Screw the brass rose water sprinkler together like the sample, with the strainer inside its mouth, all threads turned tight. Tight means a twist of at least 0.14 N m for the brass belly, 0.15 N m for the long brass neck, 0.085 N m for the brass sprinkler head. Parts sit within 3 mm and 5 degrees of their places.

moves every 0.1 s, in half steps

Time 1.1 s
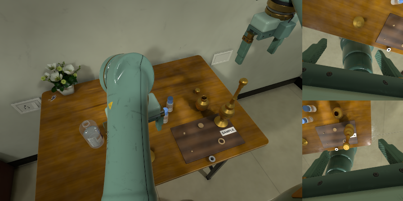C552 R578586359499600502593500536110e584550287 L490605303499600501592501539110e495559232

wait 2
R500498500500498500500
R499496503502494499500
R495494504502488499500
R494492505502484499500
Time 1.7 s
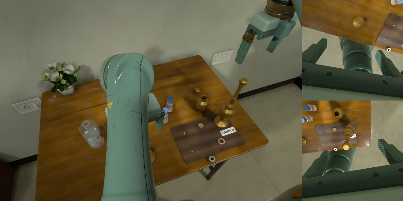C552 R578585360499600502592500540110e584550288 L490605303499600501592501539110e495559232

R494490507503478497500
R493488510505474496500
R492486510505470496500
R490484511505466496500e507498510
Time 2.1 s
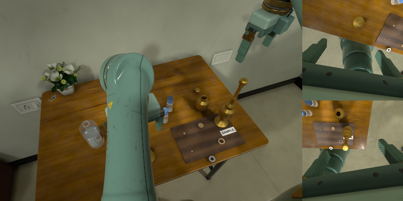C552 R575583362501600505582496556110e584549289 L490605303499600501592501539110e495559232

R486484513505462496500e509498511
R486482513506458493500e508496512
R485480516506452493500e505496511
R485478516505448491500e504496514
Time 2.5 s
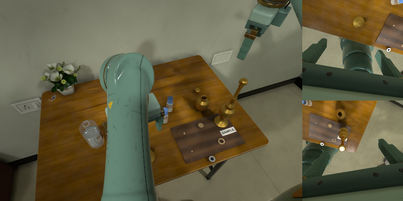C552 R572579365504599510561490579110e586549291 L490605303499600501592501539110e495559232

R482478515506444489500e506496513
R482478515505442487500e507494515
R482476515504438485500e507492515
R480476514503434483500e507492516
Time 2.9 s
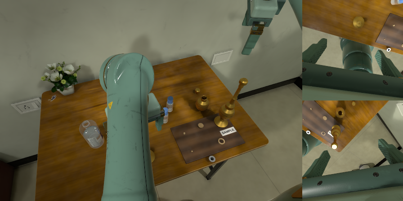C552 R567574368508598515520483596110e587547295 L490605303499600501592501539110e495559232

R480476514504430480500e507494516
R480476514503428477500e508494518
R480476514502424475500e508492518
R481478511498422472500e510490517
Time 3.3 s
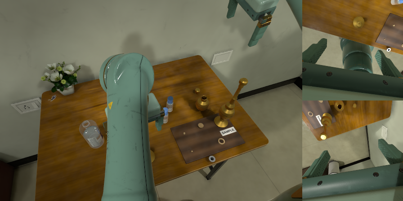C552 R561570370514596523465483592110e589546298 L490605303499600501592501539110e495559232

R483480510497422469500e510490517
R483480510498420466500e511490519
R482482508494418463500
R484484507492414459500
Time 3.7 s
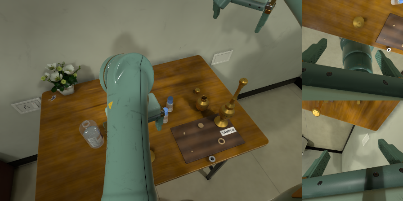C552 R557566370522592531417501556110e591543303 L490605303499600501592501539110e495559232

R488486508491414456500
R493484510490412450500
R501484511492412444500
R508482514495410436500
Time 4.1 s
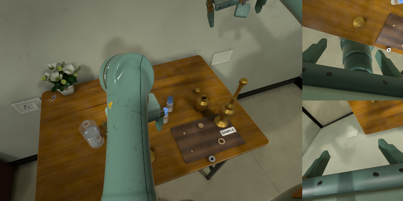C552 R557564371532585543407537495110e594541306 L490605303499600501592501539110e495559232

R516474517498406428500
R522466514505402419500
R522462505510398407500
R522460490523398393500e598520484
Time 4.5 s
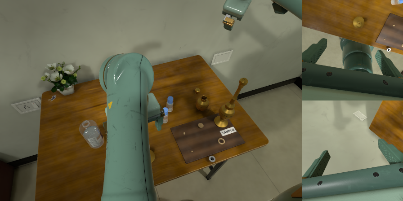C552 R564557374535561571467579448110e607543308 L490605303499600501592501539110e495559232

R522468477548424412500e605530461
R519482469564462466500e588534447
R513492470564484515500e564530447
R505492472557486538500e549522449
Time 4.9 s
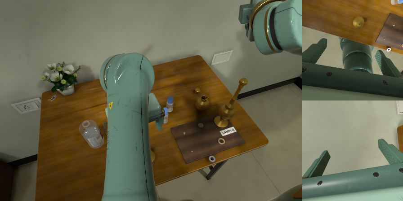C552 R569552370521517596512597481110e625549299 L490605303499600501592501539110e495559232

R491486471552476542500e545518453
R472472473550462532500e542510461
R451456485546452514500e535502475
R437448496540446495500e529496491
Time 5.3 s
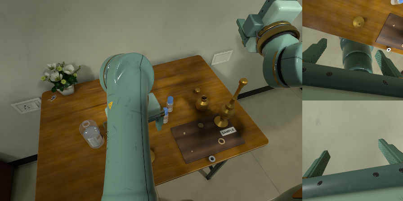C552 R562547366495484599491598516110e634551291 L490605303499600501592501539110e495559232

R429454499534446482500e525492502
R429466495528448474500e522488505
R431480488523448469500e521486508
R436498481518448468500e521488508
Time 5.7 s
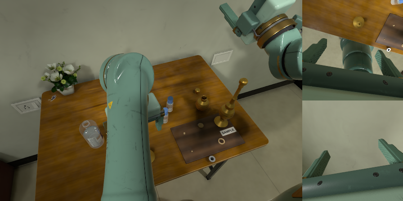C552 R547539366455469584498594534110e638549292 L490605303499600501592501539110e495559232

R443516477512450464500e521488508
R452534476508452459500e521486508
R462548475502456457500e521486508
R476560476499458454500e519486509
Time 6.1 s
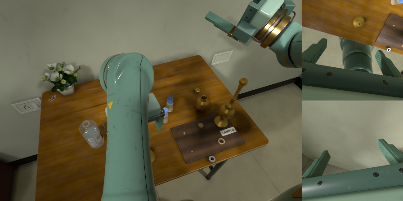C552 R535545361423482561512590542110e642547293 L490605303499600501592501539110e495559232

R490570478496462453500e519486509
R504580480493468451500e519486507
R519586485489472448500e519486507
R534584487487476449500e517486508
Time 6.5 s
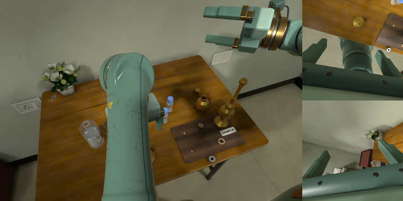C552 R535561357409514540532584544110e646544294 L490605303499600501592501539110e495559232

R548586489487480447500e516486506
R559584495488484446500e513486505
R569580497488488446500e513488505
R580574501488492446500e514488507
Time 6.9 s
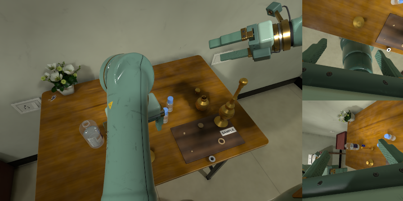C552 R547579355418551527557570543110e649541295 L490605303499600501592501539110e495559232

R587566502487496447500e512488508
R588556506487498449500e508488507
R584546506489498452500e504490509
R572532504489500457500e500492513
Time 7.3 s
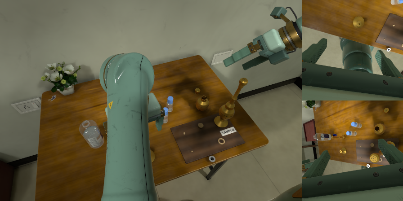C552 R566592356442579519578548539110e651539296 L490605303499600501592501539110e495559232

R558522502486500460500e491492519
R542512501486500465500e485492525
R526502499486500469500e478492528
R513494499488500473500
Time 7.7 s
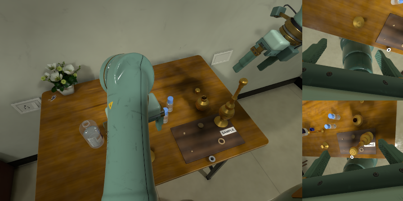C552 R576595356464593511589530535110e649537301 L490605303499600501592501539110e495559232

R504488500489500476500
R501486502490498478500
R500482504491498480500
R500482504493498481500
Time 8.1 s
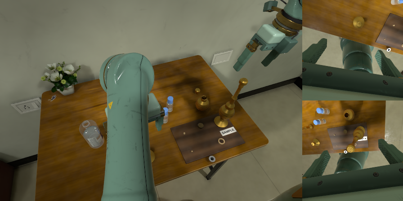C552 R577593356478597505592519535110e643535307 L490605303499600501592501539110e495559232

R502482505496498482500
R503482507497498484500
R503482507498498486500
R502484505499498487500
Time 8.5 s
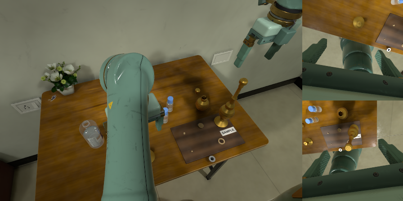C552 R578589358492600501593507536110e639532312 L490605303499600501592501539110e495559232

R502486505499500489500
R502488504500500491500
R502490504
R501494502500500496500
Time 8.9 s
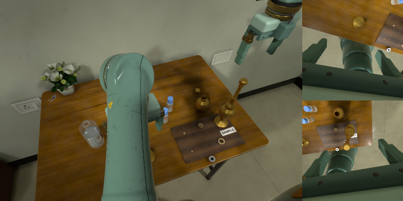C552 R578586359498600502593501536110e637531314 L490605303499600501592501539110e495559232

hold
R500498500
hold
hold
Le487500500
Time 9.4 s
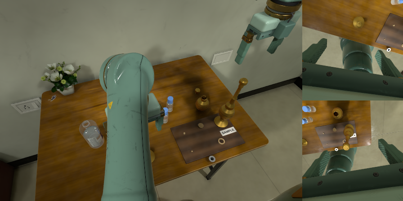C552 R578586359500600502593500536110e636531315 L490605303499600501592501539110e495559232

L500498500e459496497
Le436492499
Le426486501
Le426480506
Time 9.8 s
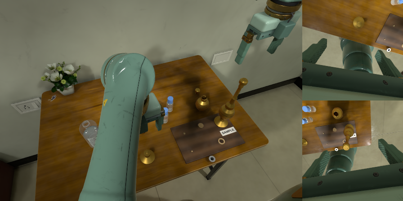C552 R578586359499600502593500536110e636531315 L490605303498600501592501539110e484558232

Le429476508
L501500497
Le481492502
hold
